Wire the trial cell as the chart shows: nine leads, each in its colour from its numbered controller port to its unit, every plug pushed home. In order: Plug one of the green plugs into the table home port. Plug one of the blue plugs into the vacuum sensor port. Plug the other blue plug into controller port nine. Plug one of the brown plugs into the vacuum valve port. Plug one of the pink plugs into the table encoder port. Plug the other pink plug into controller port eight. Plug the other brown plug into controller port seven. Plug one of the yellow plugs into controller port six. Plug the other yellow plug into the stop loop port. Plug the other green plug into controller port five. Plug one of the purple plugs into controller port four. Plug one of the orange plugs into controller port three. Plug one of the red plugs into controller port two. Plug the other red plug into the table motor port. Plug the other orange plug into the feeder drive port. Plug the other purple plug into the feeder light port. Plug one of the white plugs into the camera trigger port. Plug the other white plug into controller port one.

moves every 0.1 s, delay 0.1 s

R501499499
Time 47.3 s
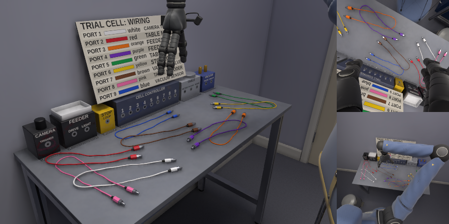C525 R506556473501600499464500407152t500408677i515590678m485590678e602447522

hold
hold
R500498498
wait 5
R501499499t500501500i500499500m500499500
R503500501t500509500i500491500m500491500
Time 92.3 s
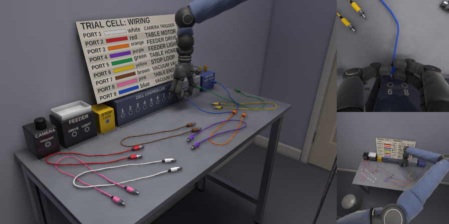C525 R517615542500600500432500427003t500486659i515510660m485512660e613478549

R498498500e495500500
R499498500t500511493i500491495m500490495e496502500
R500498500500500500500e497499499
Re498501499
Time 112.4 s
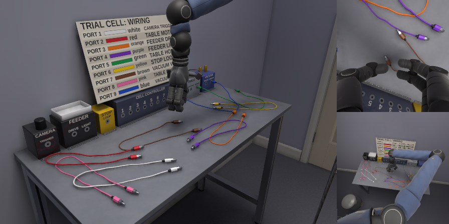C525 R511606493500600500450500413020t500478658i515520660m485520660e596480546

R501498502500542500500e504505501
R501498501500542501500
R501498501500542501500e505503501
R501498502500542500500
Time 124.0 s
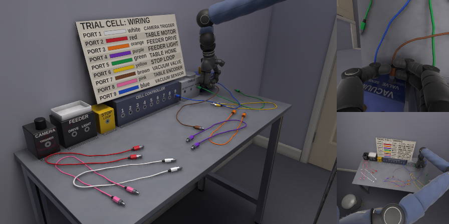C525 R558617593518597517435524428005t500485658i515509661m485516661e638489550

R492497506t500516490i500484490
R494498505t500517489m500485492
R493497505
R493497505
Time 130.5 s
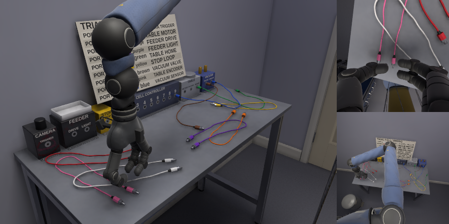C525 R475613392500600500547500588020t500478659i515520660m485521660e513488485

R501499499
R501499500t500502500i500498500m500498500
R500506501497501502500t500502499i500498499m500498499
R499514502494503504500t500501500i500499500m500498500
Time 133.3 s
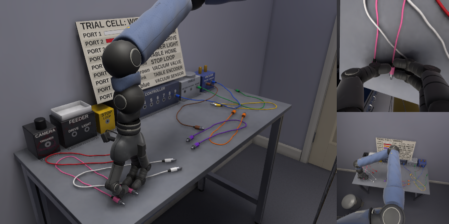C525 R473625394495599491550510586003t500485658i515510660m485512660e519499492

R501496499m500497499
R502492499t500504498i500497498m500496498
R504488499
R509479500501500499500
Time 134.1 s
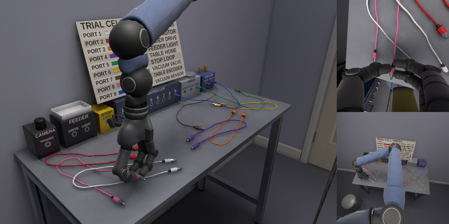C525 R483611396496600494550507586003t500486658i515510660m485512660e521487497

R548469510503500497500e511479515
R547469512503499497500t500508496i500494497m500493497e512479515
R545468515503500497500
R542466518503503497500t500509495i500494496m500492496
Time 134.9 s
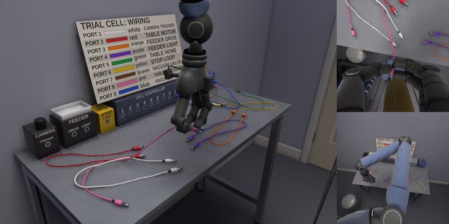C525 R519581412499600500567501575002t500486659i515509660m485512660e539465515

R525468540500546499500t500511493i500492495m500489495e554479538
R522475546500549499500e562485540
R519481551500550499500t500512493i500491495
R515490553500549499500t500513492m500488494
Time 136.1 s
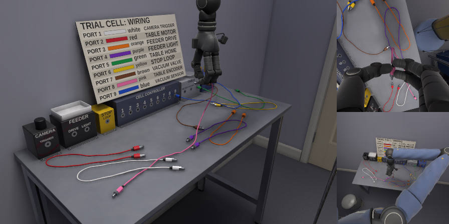C525 R531576480501600499522499402001t500487659i515508660m485512661e611468548

R489523549501548501500e521513503
R491525549502546501500t500518488i500486491m500483491e516504502
R494524549502541501500e513501501
R498524550501530501500e518507502
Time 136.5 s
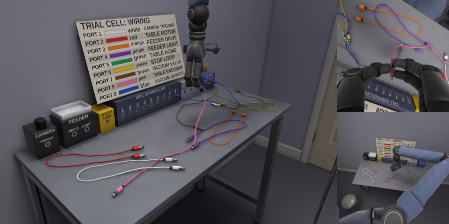C525 R526587503501600500452500412001t500487659i515508660m485512661e618470549

R504523550501519501500e521512502
R510522550501509501500e524511502
R515519549
R520517548
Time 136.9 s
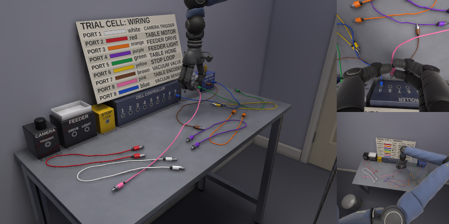C525 R528597525501600499431500427001t500487659i515508660m485512661e627474550

R525515547
R530511546
R533507545
R536504542501500500500e532502498
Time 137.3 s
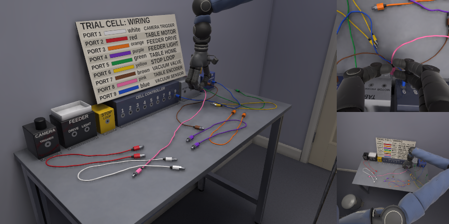C525 R540604547500600499432500427001t500487659i515508660m485512661e642478550

R538502541
R539500539
R540499536
R535498530
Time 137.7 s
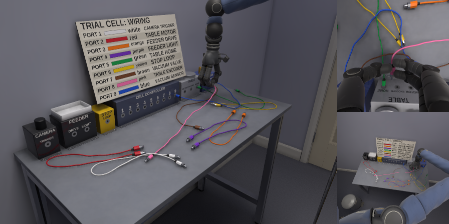C525 R556606565500600500432500427001t500487659i515508660m485512661e657479548

R527497523
R518497515
R511497509
R505498503
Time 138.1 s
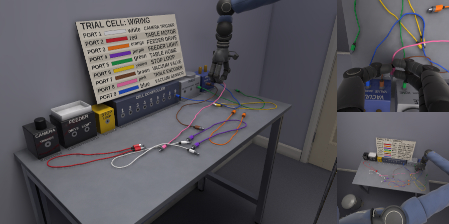C525 R566605575500600500432500427001t500487659i515508660m485512661e664479546

hold
hold
hold
R501498499
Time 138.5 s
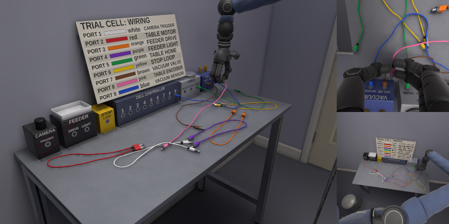C525 R567605576500600500432500427001t500487659i515508660m485512661e664479546

hold
R499498498501500500500
R496498497501500499500
R489499494503500497500
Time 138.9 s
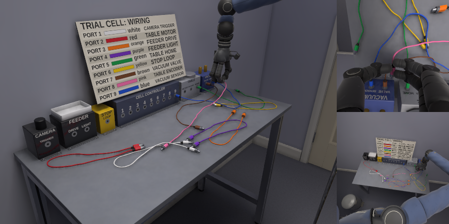C525 R567605576500600501432501427001t500487659i515508660m485512661e663479546

R480500491505500496500
R472503485506500494500
R467507479508500493500
R466511476508500493500
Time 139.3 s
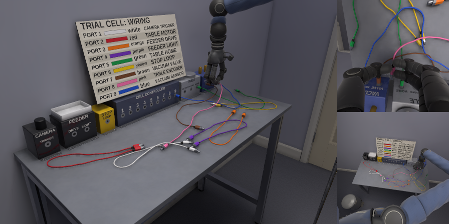C525 R557607571508599508432511427001t500487659i515508660m485512661e646479549

R468513476507500494500e440499504
R473513482505500495500e448499501
R477510492503499497500
R483507500
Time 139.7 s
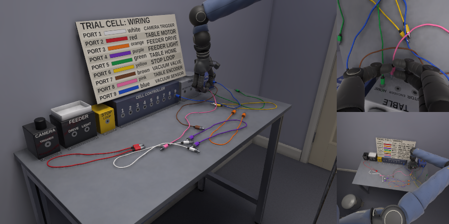C525 R544613563516597517434523429001t500487659i515508660m485512661e625479550

R487503505501500500500
R492500505
R495499503
R497498502
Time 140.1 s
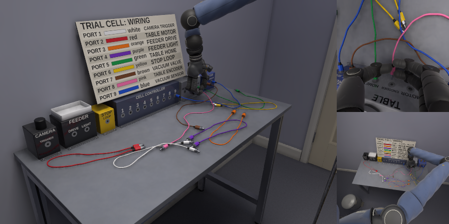C525 R539615565517597518434525429001t500487659i515508660m485512661e619480550

hold
R500498500
hold
hold
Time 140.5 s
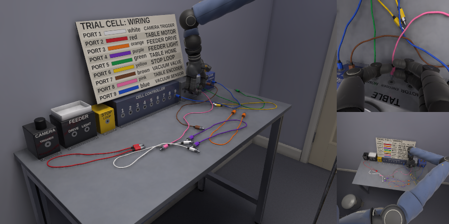C525 R538615566517597518434525429001t500487659i515508660m485512661e619480550

hold
R500498499501499501500
R500499501502497502500
R499499502501497502500
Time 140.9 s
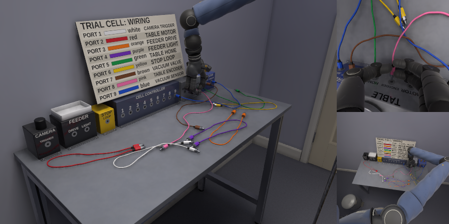C525 R538616567515597520435525428001t500487659i515508660m485512661e620480550

R498498502
R497498502
R497498502
R497498502
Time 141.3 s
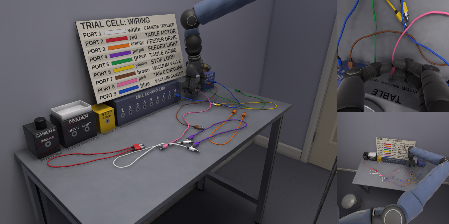C525 R536616568514597520436524427001t500487659i515508660m485512661e620480550

R497498503
R496498504
R495498504
R495498505
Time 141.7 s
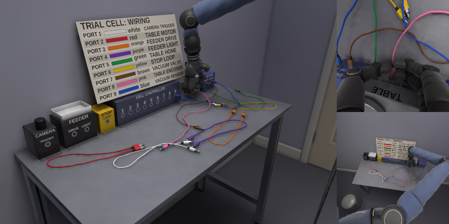C525 R535616569514597520436524427001t500487659i515508660m485512661e618480550

R494498506
R493498506
R493497506
R501498499
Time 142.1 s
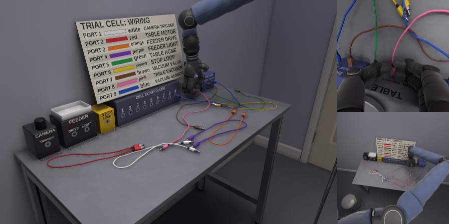C525 R534616570514597520436524427001t500487659i515508660m485513661e617481549

R501498499
hold
hold
hold
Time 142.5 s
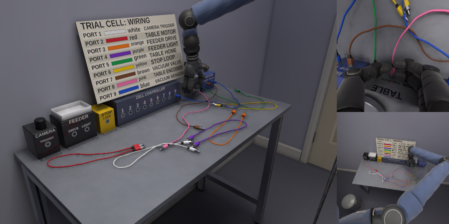C525 R534616570514597520436524427001t500487659i515508660m485512661e618481550

hold
R500497499
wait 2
R501497499
R501497498t500512491i500492494m500489493
Rt500500498i500503498m500500497
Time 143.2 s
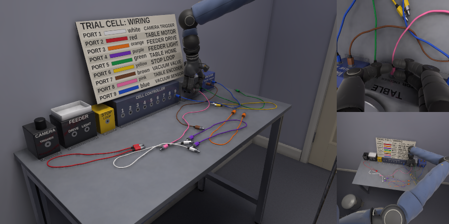C525 R534616570514597520436524427001t500487659i515508660m485512661e618481550

R501497498t500491501i500511500m500507499
Rt500490501i500512500m500508499
R501496497t500491500i500510501m500508500
R502493496t500497499i500504500m500504500
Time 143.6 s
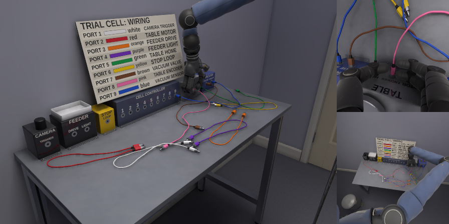C525 R535615569514597520436524427019t500478660i515519660m485520660e619480550

R502490494m500501500
R505490491
R508491487500499500500
R510489479500497500500
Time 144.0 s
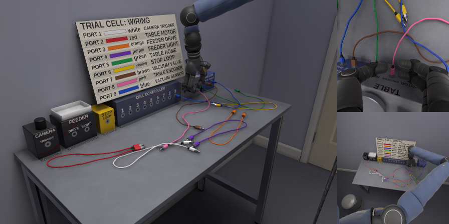C525 R537612566513597520436524427021t500478659i515521660m485521660e622479550

R508486469500495500500
R499486463499490501500
R487489459498486501500e493495500
R474493457497483500500
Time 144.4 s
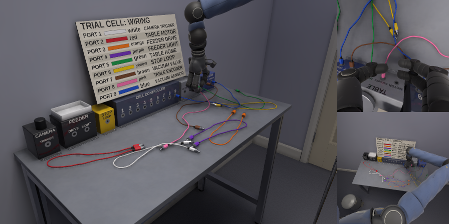C525 R536607551509597521447522418021t500478659i515521660m485521660e625478550

R464496457497480500500
R462499455497479500500
R465499453497479501500e469500496
R469498450496479501500e470498496
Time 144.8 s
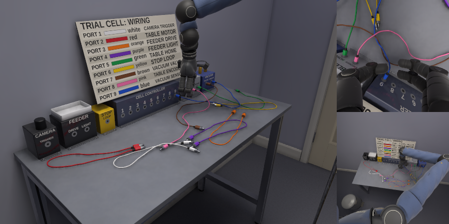C525 R520606532503598519475519405021t500478659i515521660m485521660e610477549

R472497446496479500500e468501495
R474499444497479500500e468503493
R475499443497479500500e466503493
R475499442496479499500e463502490
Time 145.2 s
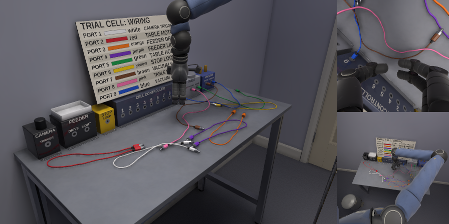C525 R508606507498599514507515401021t500478659i515521660m485521660e595477545

R475499442496479499500e461500488
R475498443497479499500
R475497444497479499500
R475499443496479499500e459503483
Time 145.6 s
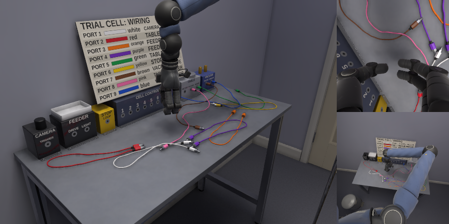C525 R497606482496600509539510408021t500478659i515521660m485521660e575477539

R475499442497478498500e456502480
R475499443497479498500e455502477
R475499442497479498500e455502474
R475500443498480498500
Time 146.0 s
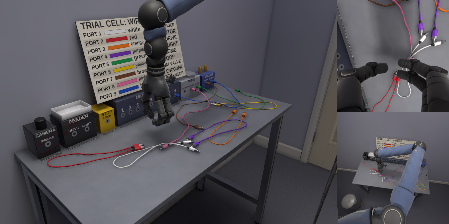C525 R486607457497600503567504426021t500478659i515521660m485521660e554477527

R476501445498482498500
R479504451498485499500
R482506458499488499500e467506472
R487507469499493500500e476506478
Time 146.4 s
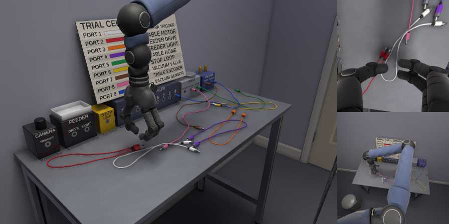C525 R476609436500600501583501444021t500478659i515521660m485521660e536480513

R492506479500496500500e485507486
R497504489e493506493
R500503496e499504499
R499499499
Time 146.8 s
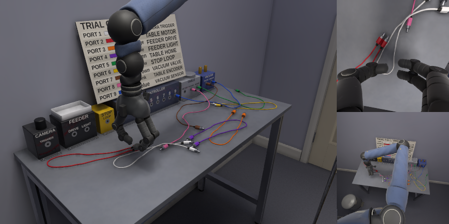C525 R474611430500600501585501447021t500478659i515521660m485521660e532481509

hold
hold
hold
R501501500t500503500i500497500m500497500
R502505501500501500500t500503499i500498499m500498499
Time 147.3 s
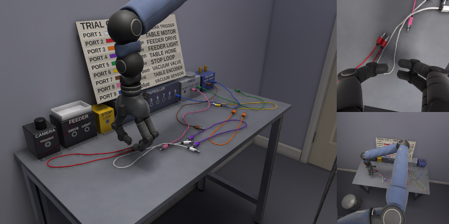C525 R474612430500600501584501447020t500478659i515520660m485521660e532481509

R504511503500502500500t500503500i500497500m500497500
R507516505500503500500t500503498i500498499m500498499
R509519506500504500500t500506497i500495498m500495498
R509518506499503501500t500500499i500499500m500499500
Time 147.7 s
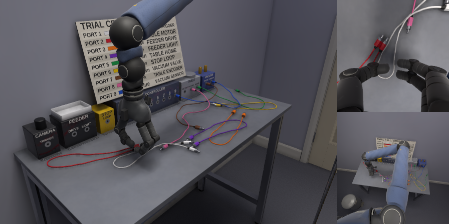C525 R476618432500600501583500444013t500482657i515517659m485518659e533486510

R506513504499502501500t500502500i500498500m500498500
R504507502500501500500t500497503i500502502m500502502
R502507500t500498502
R501509499i500502501
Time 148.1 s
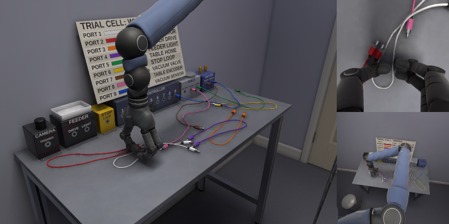C525 R478623434500600500581500441011t500483658i515516660m485516660e535490512

R501508499
R501505499
R500502499
hold
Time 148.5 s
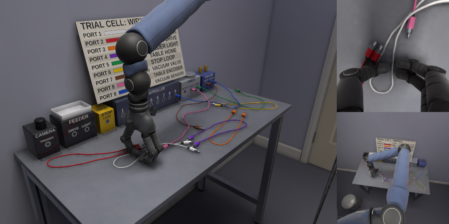C525 R478626434500600500581500441013t500481658i515517660m485517660e535492512

hold
R502501499t500504501i500497501m500497501
R502500499t500505501i500496501m500496501
R502500499t500505500i500496500m500496500
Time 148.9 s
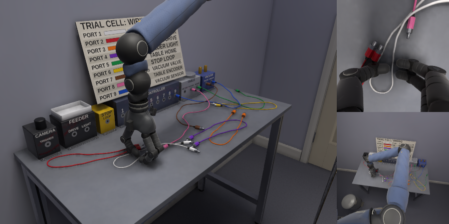C525 R478626434500600500581500441010t500483658i515516660m485516660e535492512

Rt500504500i500495500m500495500
Rt500503500i500495500m500495500
Rt500503500
Rt500503500i500496500m500496500
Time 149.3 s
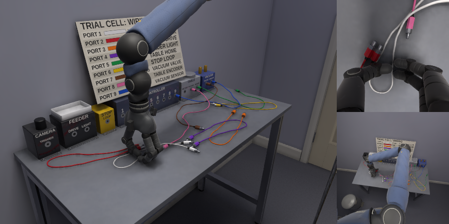C525 R478626434500600500581500441000t500488658i515510660m485510660e535492512

Rt500504500i500496500m500496500
R501498499i500496500m500496500
R501495499t500504500i500495500m500495500
R501485496t500500499i500495500m500495500e498490499
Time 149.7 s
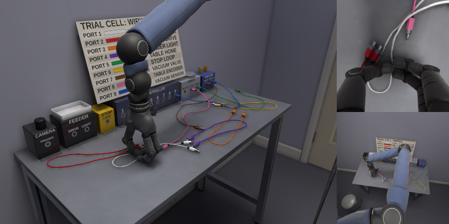C525 R478626434500600500581500441000t500491659i515508661m485507660e535491512

R501474491500499500500t500503498i500497499m500498499
R501471485500497500500t500506496i500496497m500496497
R501475479500495500500t500509495i500495496m500495496
R500479473501494500500
